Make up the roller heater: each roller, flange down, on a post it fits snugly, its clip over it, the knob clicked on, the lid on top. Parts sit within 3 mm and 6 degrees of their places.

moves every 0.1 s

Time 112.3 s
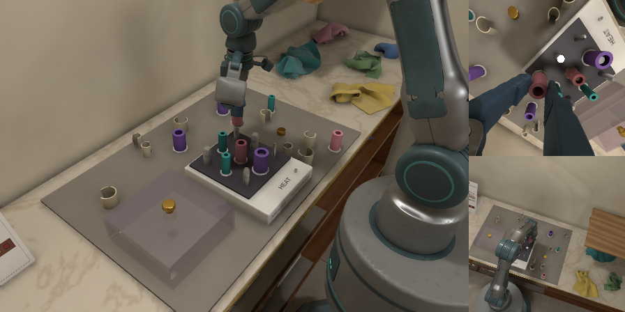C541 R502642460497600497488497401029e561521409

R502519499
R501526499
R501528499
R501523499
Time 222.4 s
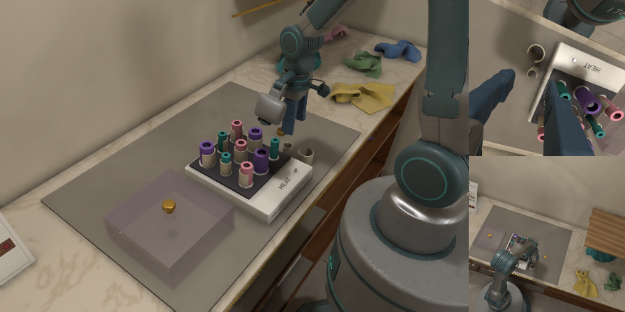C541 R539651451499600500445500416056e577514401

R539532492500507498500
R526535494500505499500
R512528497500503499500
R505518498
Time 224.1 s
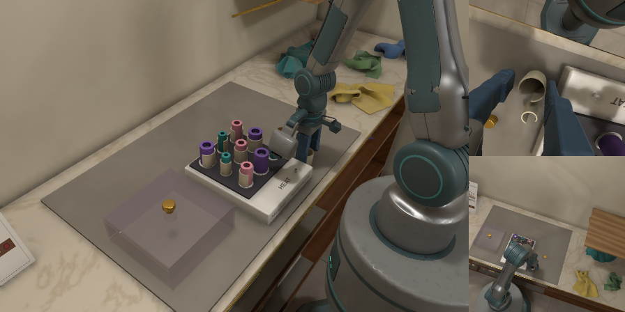C541 R549674450500600500440500420056e569522418

hold
R500498499500500500460
R500499500500500500460
R501499500500500500460
R501499499500500500460
R501498499500500500490
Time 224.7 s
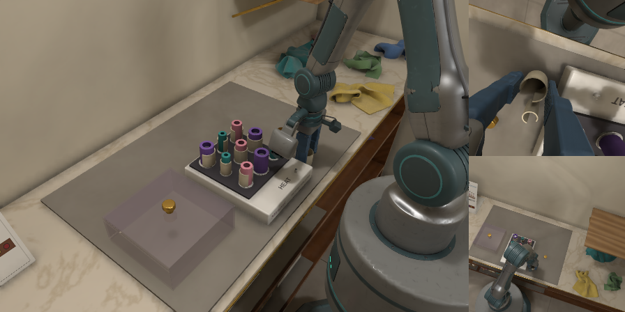C541 R549674450500600500440500420042e569522418

R500499499500500500490
R500494499500500500490
R501486499
R499472497500496500500
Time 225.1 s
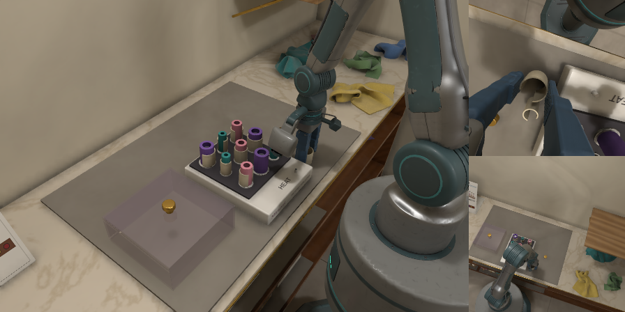C541 R548672450500600500440500420042e570521416

R496459495500490500500
R491451491500485500500
R486451487500483500500
R480456482500481500500
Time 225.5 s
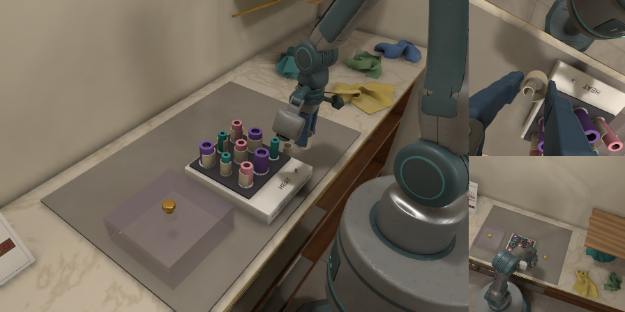C541 R545654447500600501455500411042e579513400

R475462479499481500500
R471468476499481500500
R468472473499481500500
R466477471499481500500
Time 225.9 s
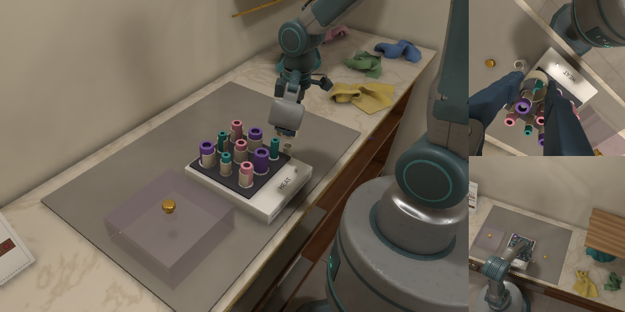C541 R533640438500600501481501402042e583511389

R464484469499482500500
R467493473499485501500
R475503479499489501500
R485510487499493501500
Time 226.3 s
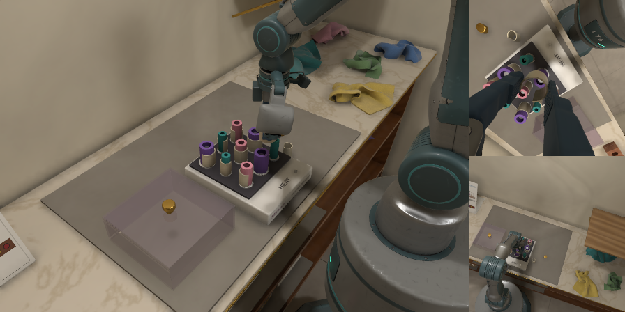C541 R520637428501600500502500400042e581511387

R494513494
R499510498
hold
hold
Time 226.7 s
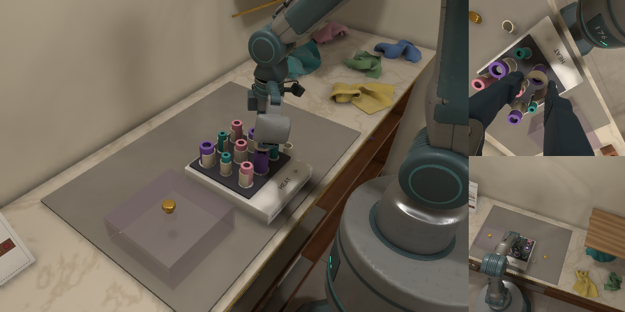C541 R519641426500600500505500400042e578512389

hold
hold
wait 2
R500506499500500501500
R500512499500500502500
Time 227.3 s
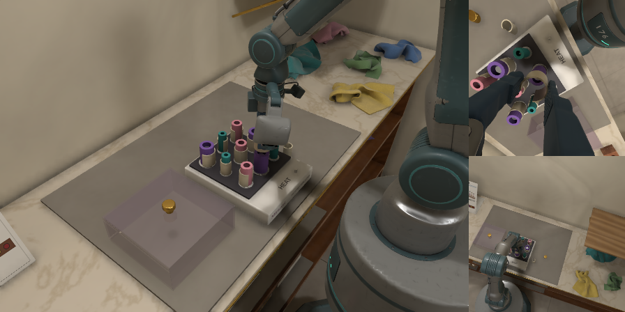C541 R519643426499600500505500400042e577512389

R500513500
R501508500
R501507499
R501506499
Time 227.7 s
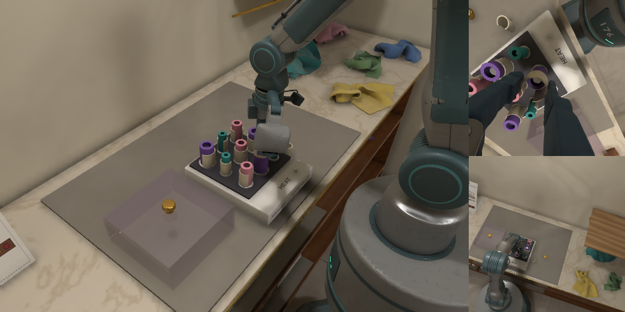C541 R518647426498600500505500400042e574512391

hold
hold
hold
R501509499
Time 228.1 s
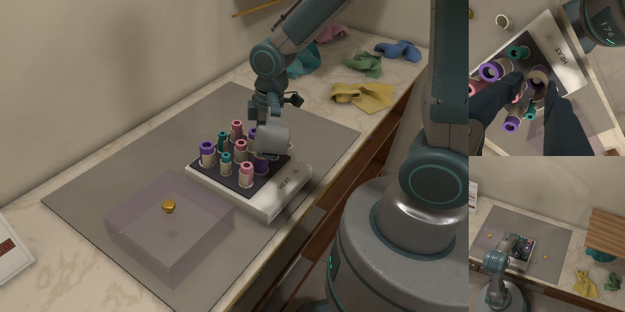C541 R518648426498600500505500400042e574513391

R501519500
R500526500
R500525500
R501520499
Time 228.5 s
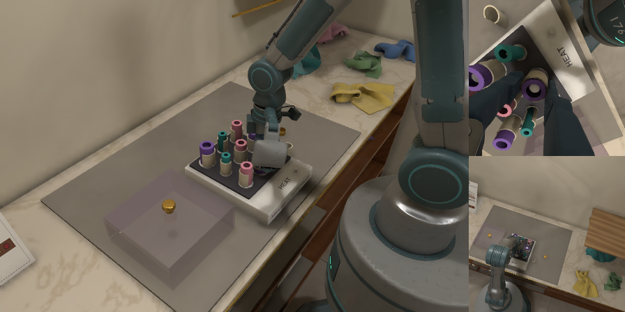C541 R518658427499600500505500400042e566515396

R502513499
R501506499
hold
hold
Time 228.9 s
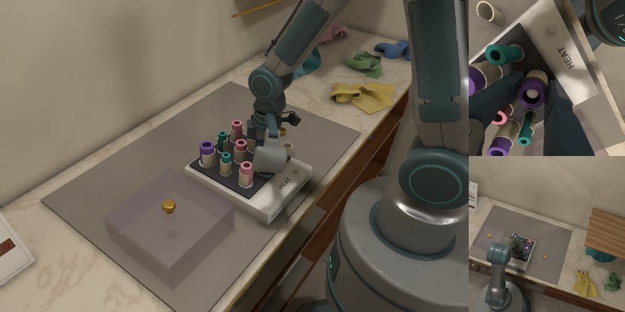C541 R519661426499600500505500400042e564517398

R501500499500500501515
R501500499500500501511
hold
R500499499
R500497499
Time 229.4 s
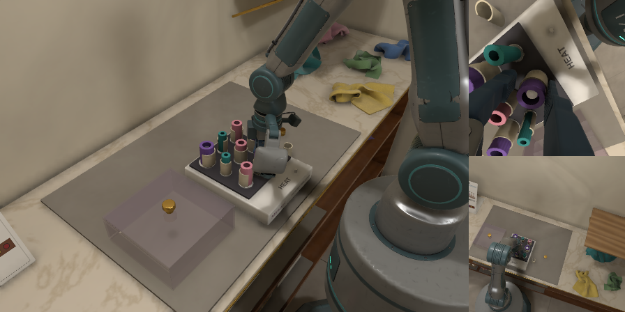C541 R519661426498600500505500400053e564517398

R501490498
R501481498
R502469499500499500500
R504462503500497500500
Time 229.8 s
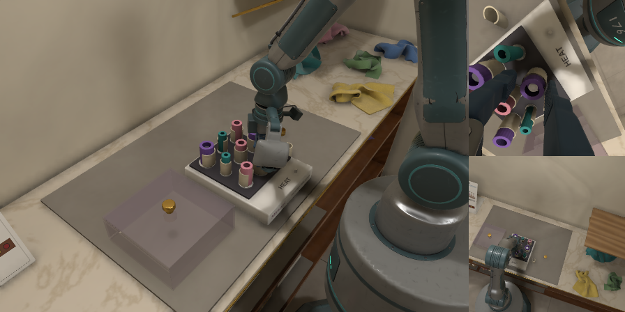C541 R519654426498600500505500400053e569514394

R511464514500494499500
R520472526500491499500
R527484537500488499500
R532494542500486499500
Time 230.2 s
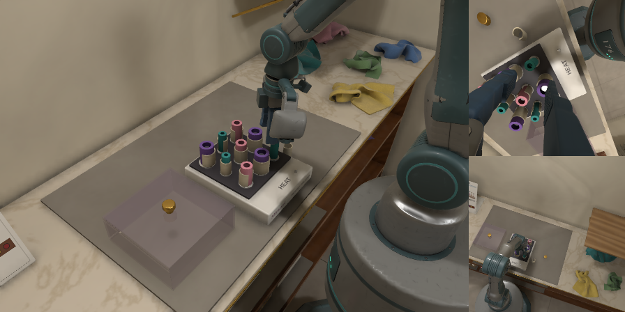C541 R525643435498600500517500401053e579512391

R533506544500486498500
R532515543501486498500
R528527537501486498500
R523536529502487499500
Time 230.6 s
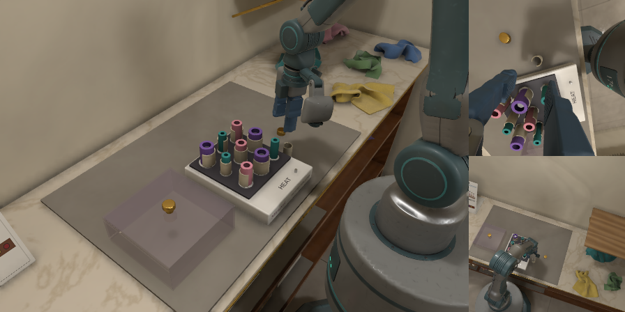C541 R538648452499600499536499407053e577514401

R515540518502491499500
R508537508501494499500
R503527501
R502517499
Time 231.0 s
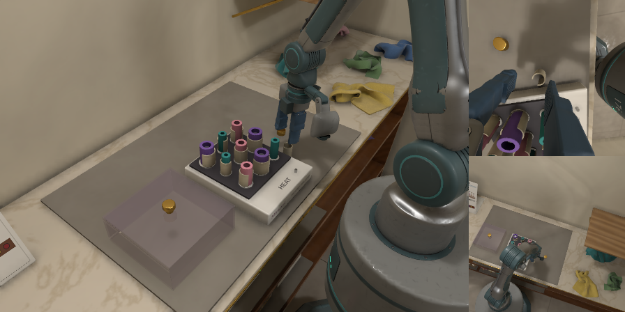C541 R542663457500600499545499411053e571519414

R501507499
R501502499501500500500
hold
hold
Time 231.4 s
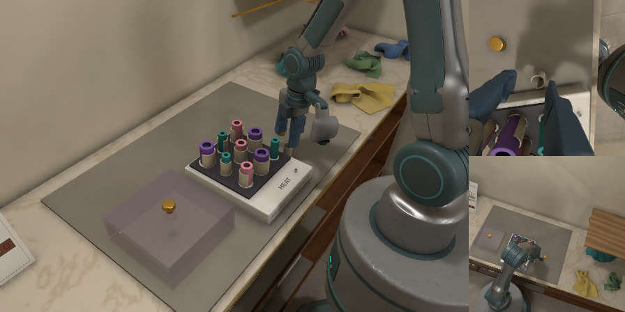C541 R542665457500600500545500411053e570520415

R501505500
R501511500
R501516500
R500516500
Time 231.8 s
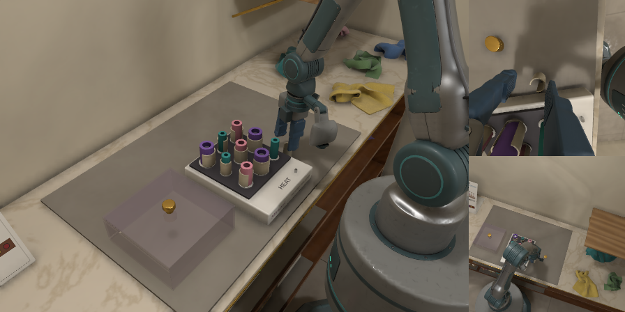C541 R542669458500600500545500411053e568522418

R500513500
R500508500
R500503499
hold
